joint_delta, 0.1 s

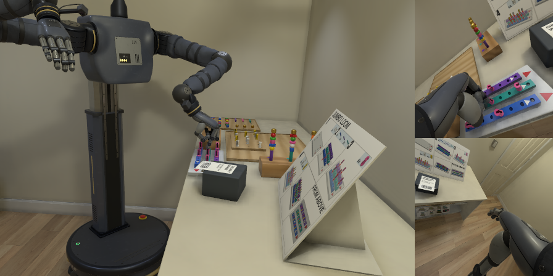R joints 67 97 -48 130 78 -77 46, 413 -400 352, 0 0 -100, 98 -18 0, 96, tips 15 -30 113, 21 123 113, 4 124 114, -13 124 110, -29 118 91. L joints 77 16 -108 93 47 -94 132, 530 78 69, 1 -1 -100, -69 -72 -1, 0, tips 21 -44 80, 18 -43 123, 6 -43 75, -10 -40 66, -22 -38 60. Torso joints 750. Base. Camera 1311 -761 410, -66 70 -26, 72 69 4

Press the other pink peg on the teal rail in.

R500496501497499496500500t500500500i500500500m500499500r500500500l500501499 L501501503503507496494500t500500500i499492503m500500500r500500500l500500501 T499 B500500500
